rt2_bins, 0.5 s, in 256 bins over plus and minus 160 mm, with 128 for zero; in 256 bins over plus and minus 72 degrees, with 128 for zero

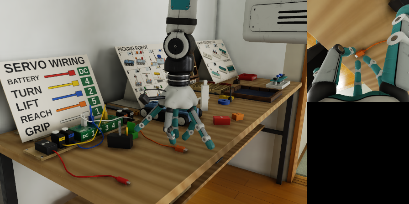R 386 149 50, 0 0 -100, 31 -95 1, 30, tips 0 -23 147, 111 -36 131, 13 18 147, -14 19 146, -112 -36 130. Base. Camera -129 661 342, 75 -61 -26, -64 -77 0

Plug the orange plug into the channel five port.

0 130 119 118 128 129 130 207 128 128 128 128 128 128 128 128 128 128 128 128 128 128 128 128 128 128
